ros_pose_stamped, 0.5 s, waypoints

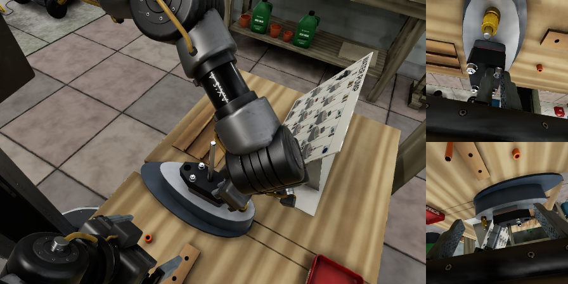R 466 -8 992, 17 56 -81, -96 29 0, 110. L 545 160 944, -45 12 -88, -25 -97 0, 12. Base. Camera 602 -128 1468, -18 61 -77, 94 34 5
right_pose: {position: {x: 0.4662, y: -0.0077, z: 0.9915}, orientation: {x: -0.566, y: 0.764, z: 0.184, w: 0.250}}
right_gripper: {position: 0.1096}
left_pose: {position: {x: 0.5454, y: 0.1597, z: 0.9436}, orientation: {x: -0.963, y: 0.123, z: 0.239, w: 0.030}}
left_gripper: {position: 0.0125}
base: {forward: 0.0000, left: 0.0000, turn_left: 0.000}

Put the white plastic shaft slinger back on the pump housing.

right_pose: {position: {x: 0.4658, y: -0.0071, z: 0.9918}, orientation: {x: -0.566, y: 0.764, z: 0.183, w: 0.250}}
left_pose: {position: {x: 0.5442, y: 0.1622, z: 0.9434}, orientation: {x: -0.962, y: 0.127, z: 0.239, w: 0.031}}
left_gripper: {position: 0.0225}
